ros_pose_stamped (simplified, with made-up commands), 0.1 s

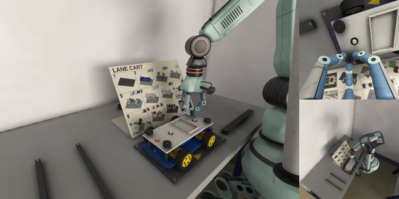R 217 209 94, 0 0 -100, 71 70 0, 19, tips 0 -16 146, 16 9 147, -15 9 147. Base. Camera -94 687 360, 71 -60 -37, -64 -77 0
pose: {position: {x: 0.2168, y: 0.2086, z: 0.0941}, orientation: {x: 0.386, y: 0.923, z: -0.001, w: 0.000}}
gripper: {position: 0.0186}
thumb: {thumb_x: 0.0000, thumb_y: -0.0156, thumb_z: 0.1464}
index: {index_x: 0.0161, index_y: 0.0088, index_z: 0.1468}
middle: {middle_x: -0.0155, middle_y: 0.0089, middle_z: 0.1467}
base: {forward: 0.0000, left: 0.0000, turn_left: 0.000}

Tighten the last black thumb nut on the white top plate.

pose: {position: {x: 0.2162, y: 0.2088, z: 0.0941}, orientation: {x: 0.610, y: 0.793, z: -0.001, w: 0.000}}
gripper: {position: 0.0040}
thumb: {thumb_x: 0.0000, thumb_y: -0.0043, thumb_z: 0.1411}
index: {index_x: -0.0015, index_y: -0.0001, index_z: 0.1377}
middle: {middle_x: 0.0010, middle_y: -0.0011, middle_z: 0.1375}
base: {forward: -0.0001, left: 0.0002, turn_left: 0.000}
